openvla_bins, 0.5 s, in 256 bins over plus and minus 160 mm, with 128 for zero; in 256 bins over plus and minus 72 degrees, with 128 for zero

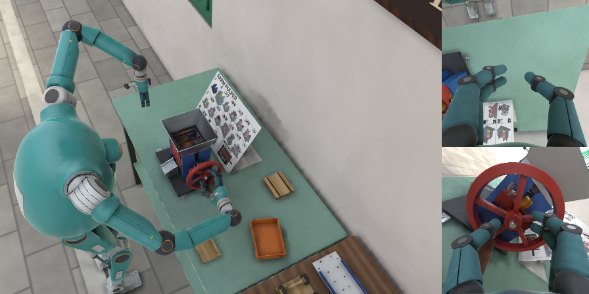R -62 137 1775, -47 -64 61, 55 -75 -36, 51, tips 0 -34 146, 12 35 147, -12 33 147. L -375 -226 1987, -4 64 77, -29 -75 60, 30, tips 0 24 145, 12 -22 146, -12 -23 146. Base. Camera 1581, 4 -63 -77

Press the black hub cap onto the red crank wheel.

159 175 91 128 129 128 85 128 130 128 128 124 128 128 126 127 128 128 128 128 128 128 60 128 128 128 128 128 128 128 128 128 128 128 128
